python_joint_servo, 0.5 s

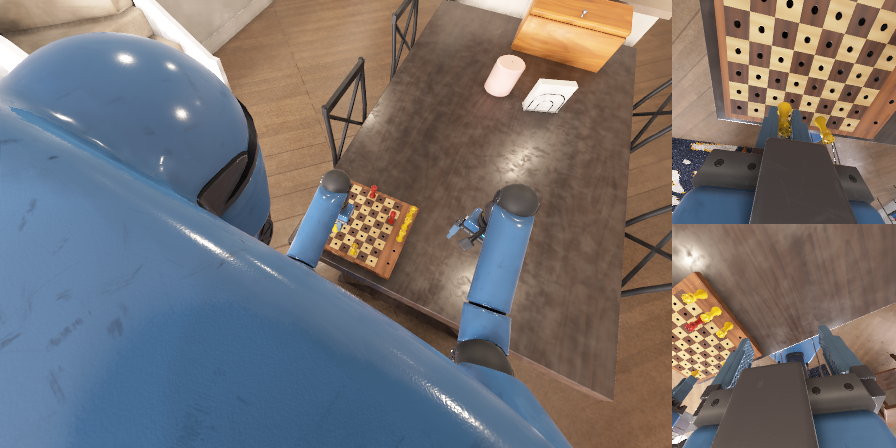R joints -24 25 85 0 -110 24, 531 -11 206, 0 0 -100, 0 -100 0, 94. L joints 21 -7 106 0 -99 -4, 370 327 96, 0 0 -100, 29 -96 0, 19. Torso joints 766. Camera 75 44 911, 32 31 -89, 69 -72 0
right.servo_j([-0.426, 0.429, 1.490, 0.000, -1.919, 0.426])
right.gripper.move(0.094)
left.servo_j([0.370, -0.125, 1.854, 0.004, -1.729, -0.077])
left.gripper.move(0.019)
torso.move(0.766)

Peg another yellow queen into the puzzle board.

left.servo_j([0.427, -0.131, 1.809, -0.001, -1.679, -0.135])
left.gripper.move(0.000)
